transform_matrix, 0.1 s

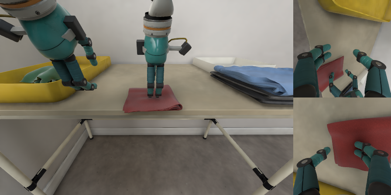R 504 -21 31, 31 1 -95, -95 -1 -31, 61, tips 0 -39 145, 12 39 147, -12 40 147. L 458 148 83, 64 0 -77, 77 1 64, 55, tips 0 37 146, 12 -36 147, -12 -36 147. Base. Head 0 29. Camera 186 0 156, 88 0 -48, 0 -100 0
right matrix: 0.008 -0.952 0.306 0.504 -1.000 -0.006 0.006 -0.021 -0.004 -0.306 -0.952 0.031; gripper: 0.061; thumb: 0.000 -0.039 0.145; index: 0.012 0.039 0.147; middle: -0.012 0.040 0.147
left matrix: -0.006 0.768 0.640 0.458 1.000 0.006 0.003 0.148 -0.002 0.640 -0.768 0.083; gripper: 0.055; thumb: 0.000 0.037 0.146; index: 0.012 -0.036 0.147; middle: -0.012 -0.036 0.147
base: 0.000 0.000 0.000
head: 0.002 0.500

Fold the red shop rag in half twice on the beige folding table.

right matrix: 0.008 -0.952 0.307 0.495 -1.000 -0.007 0.002 -0.021 0.000 -0.307 -0.952 0.027; gripper: 0.065; index: 0.012 0.044 0.147; middle: -0.012 0.043 0.147
left matrix: -0.007 0.768 0.640 0.458 1.000 0.006 0.003 0.148 -0.002 0.640 -0.768 0.083; gripper: 0.056
head: 0.002 0.501
